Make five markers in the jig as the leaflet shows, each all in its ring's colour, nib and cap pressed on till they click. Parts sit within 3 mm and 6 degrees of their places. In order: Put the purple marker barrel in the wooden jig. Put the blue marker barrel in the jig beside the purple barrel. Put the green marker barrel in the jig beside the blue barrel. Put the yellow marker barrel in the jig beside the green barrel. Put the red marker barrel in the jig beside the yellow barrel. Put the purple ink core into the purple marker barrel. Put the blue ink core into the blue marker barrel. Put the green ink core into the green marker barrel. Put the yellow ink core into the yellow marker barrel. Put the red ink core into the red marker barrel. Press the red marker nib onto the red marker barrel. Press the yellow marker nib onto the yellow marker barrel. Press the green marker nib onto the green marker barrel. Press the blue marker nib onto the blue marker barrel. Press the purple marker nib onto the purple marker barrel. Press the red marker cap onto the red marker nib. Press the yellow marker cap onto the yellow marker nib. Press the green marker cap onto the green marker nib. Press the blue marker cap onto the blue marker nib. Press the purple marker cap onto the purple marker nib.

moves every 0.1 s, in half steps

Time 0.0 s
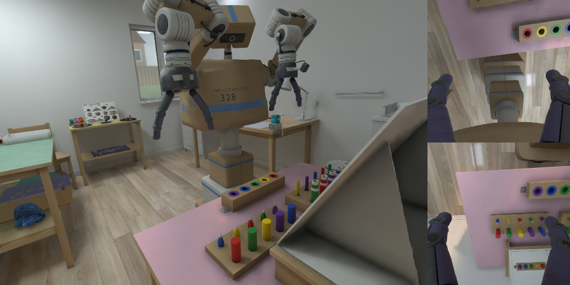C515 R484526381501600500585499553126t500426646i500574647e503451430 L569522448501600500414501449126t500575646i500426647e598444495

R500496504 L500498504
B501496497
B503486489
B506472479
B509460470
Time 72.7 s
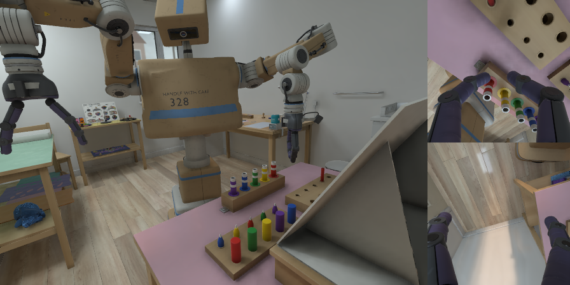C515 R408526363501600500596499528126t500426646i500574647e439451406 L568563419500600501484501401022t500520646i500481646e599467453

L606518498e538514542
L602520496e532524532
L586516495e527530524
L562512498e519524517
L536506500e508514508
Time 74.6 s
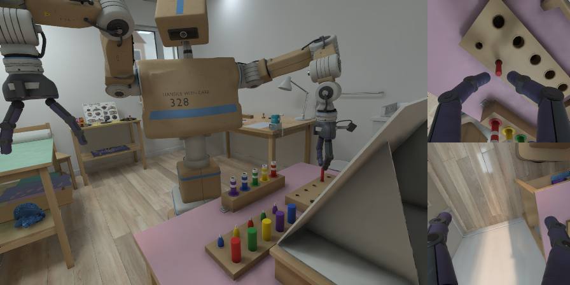C515 R408526363501600500596499528126t500426646i500574647e439451406 L591571417501600501484501401022t500520646i500481646e607475462

L498518500
L498510502t500496500i500505500
Lt500496500i500505500
Lt500496500i500505500
Lt500496500i500505500
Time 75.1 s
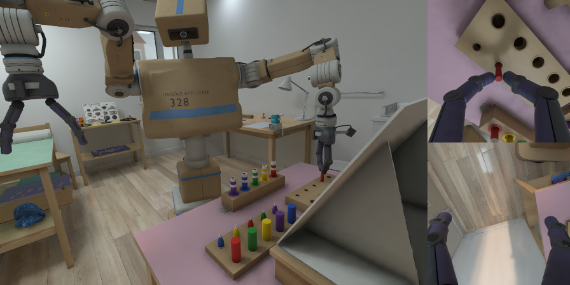C515 R408526363501600500596499528126t500426646i500574647e439451406 L591574417501600501484501401008t500513646i500488647e607477461

Lt500496500i500505500
Lt500498499i500504498
L498494502t500495498i500508496
L498476502t500492496i500513494
L498452502
L494422502t500491497
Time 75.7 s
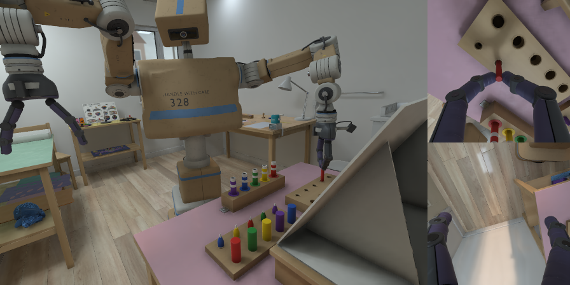C515 R408526363501600500596499528126t500426646i500574647e439451406 L591570417501600500484500401004t500511646i500490646e608475462

L484406507t500492497
L453416515
L419440521i500513495
L395460524e469458476
L389474526e458454466
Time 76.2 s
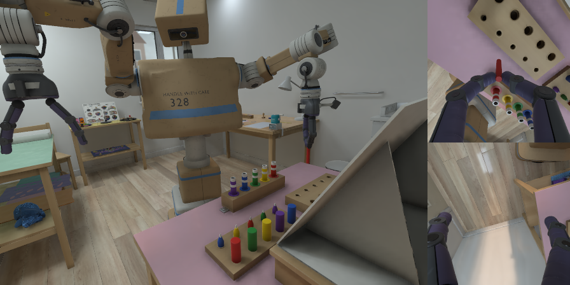C515 R408526363501600500596499528126t500426646i500574647e439451406 L579552420501600500485500401004t500511646i500490646e604464463

L391482526e454464461
L395484526e454476459
L417488523e462486466
L445492517e475492477
L473496510
